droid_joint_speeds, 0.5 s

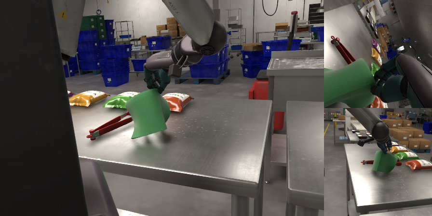R joints 83 25 16 107 65 69 -155, 381 -317 142, 56 -9 -83, 66 65 38, 3, tips 15 37 125, 21 56 125, 4 54 125, -13 48 122, -27 51 109. Torso joints 677. Camera -332 -66 297, 90 -33 -27, -36 -93 -7

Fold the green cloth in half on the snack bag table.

[0.08, 0.07, -0.06, -0.02, -0.12, 0.11, -0.12, 1.00, 0.000, 0.000, 0.000, 0.000, 0.000, 0.000, 0.000, 0.000, 0.000, 0.000, 0.000, 0.000, 0.000, 0.000, 0.000, 0.000]
